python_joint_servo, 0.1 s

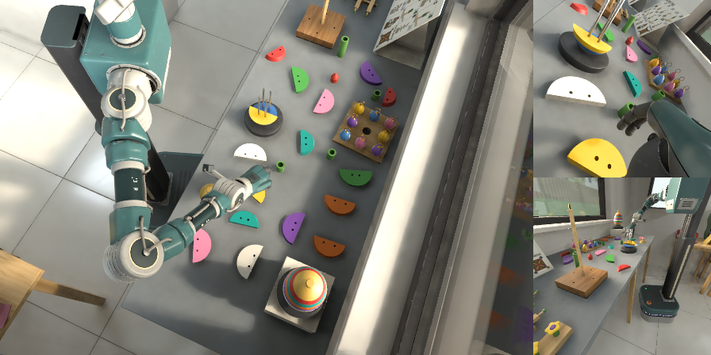R joints 85 81 -127 128 49 -17 15, 363 -184 855, 6 8 -100, 63 77 10, 65, tips 15 7 125, 24 86 126, 7 87 125, -10 40 66, -21 39 60. Torso joints 729. Base. Camera 384 -652 2061, 1 38 -93, 100 6 4
arm.servo_j([1.489, 1.411, -2.210, 2.235, 0.856, -0.302, 0.265])
arm.gripper.move(0.065)
arm.move_thumb(0.015, 0.007, 0.125)
arm.move_index(0.024, 0.086, 0.126)
arm.move_middle(0.007, 0.087, 0.125)
arm.move_ring(-0.010, 0.040, 0.066)
arm.move_little(-0.021, 0.039, 0.060)
torso.move(0.729)
base.move(0.000, 0.000, 0.000)

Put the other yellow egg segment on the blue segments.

arm.servo_j([1.486, 1.410, -2.208, 2.234, 0.851, -0.302, 0.267])
arm.move_index(0.024, 0.087, 0.126)
